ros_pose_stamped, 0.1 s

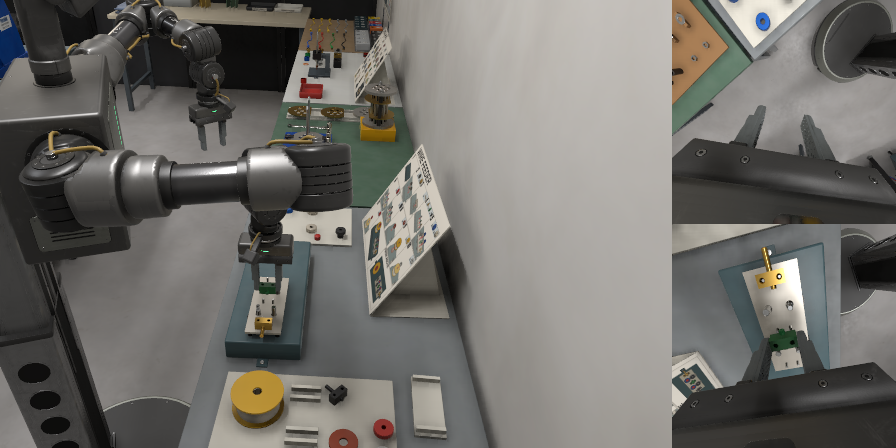R 389 -161 972, 0 0 -100, -94 34 0, 35. L 360 401 1063, 0 0 -100, -94 -34 0, 50. Camera 212 -1030 1705, 30 78 -54, 94 -33 4
right_pose: {position: {x: 0.3895, y: -0.1608, z: 0.9716}, orientation: {x: 0.576, y: -0.818, z: 0.000, w: 0.002}}
right_gripper: {position: 0.0353}
left_pose: {position: {x: 0.3598, y: 0.4006, z: 1.0631}, orientation: {x: 0.819, y: -0.573, z: -0.001, w: 0.001}}
left_gripper: {position: 0.0503}

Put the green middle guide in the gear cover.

right_pose: {position: {x: 0.3893, y: -0.1618, z: 0.9614}, orientation: {x: 0.576, y: -0.818, z: 0.000, w: 0.001}}
right_gripper: {position: 0.0299}
left_pose: {position: {x: 0.3598, y: 0.4005, z: 1.0632}, orientation: {x: 0.819, y: -0.573, z: -0.001, w: 0.001}}
